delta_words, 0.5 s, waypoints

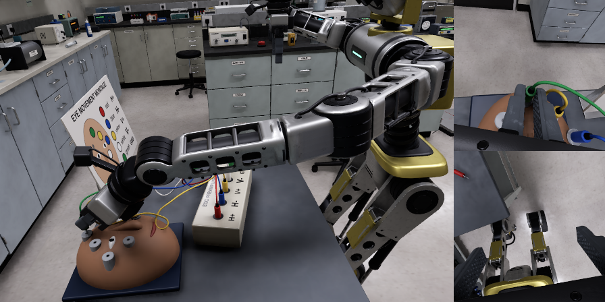R 147 210 1003, 0 100 0, 6 0 100, 110. L -276 371 446, -75 64 15, 19 0 98, 11. Base. Camera 487, -2 48 88, 100 5 0

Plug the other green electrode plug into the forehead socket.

R up 1 tipaway 0 L down 10 tipaway 0 close 11 B500500500
